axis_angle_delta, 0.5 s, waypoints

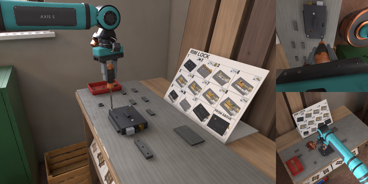R 664 33 208, 0 0 -100, -95 -32 0, 33. Camera 464 -708 478, 37 84 -41, 92 -40 0

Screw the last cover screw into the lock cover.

position: -0.1 0.1 -0.2; rotation: 0.00 0.01 -1.00 49.3; gripper: 2.3
